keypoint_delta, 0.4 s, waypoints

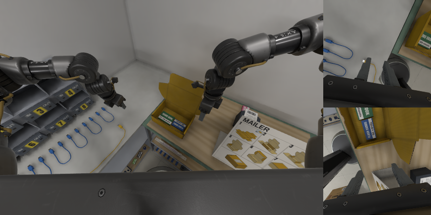R 214 454 291, 7 100 -5, 57 0 82, 72. L -236 505 373, 9 97 21, 91 0 -41, 32. Base. Head -1 54. Camera 711, 0 81 58, 100 0 0

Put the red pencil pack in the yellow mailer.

R633497566527494479527496479 L500501500 B500500500
